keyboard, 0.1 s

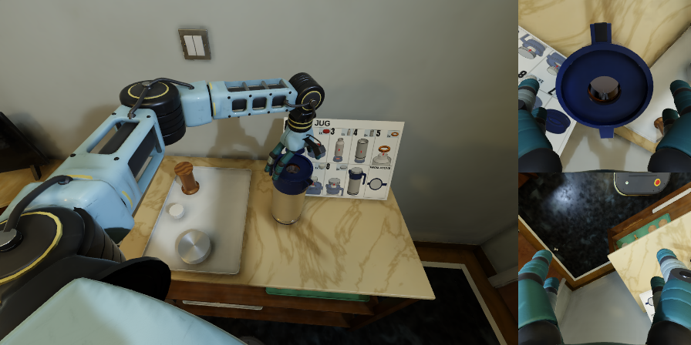R 425 317 10, 0 100 0, -83 0 56, 112, tips 19 -66 131, 19 66 131, -19 66 131, -19 -66 131. L 99 471 459, 0 100 0, -85 0 -53, 112, tips 18 77 124, 19 -77 124, -19 -77 124, -19 78 124. Base. Head 34 48. Camera 735, 0 74 67, 100 0 0

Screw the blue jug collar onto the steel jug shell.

L> q6
